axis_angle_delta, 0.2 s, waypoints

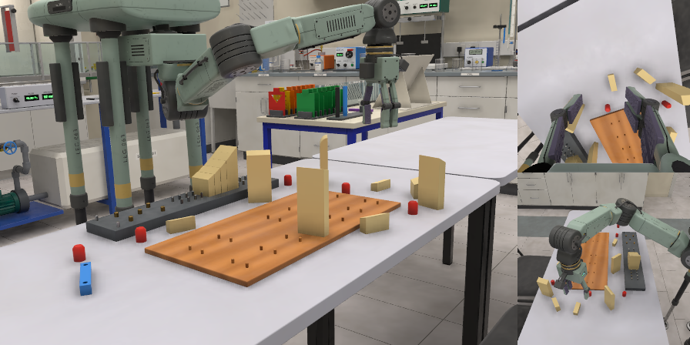R 719 172 918, -1 0 -100, 92 -39 -1, 69. Base. Camera 1316 -994 1081, -63 75 -22, 77 64 -4

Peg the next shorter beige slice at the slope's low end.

position: 5.6 -1.5 -1.2; rotation: 0.00 -0.03 -1.00 16.0
base: 0.0 0.0 0.0
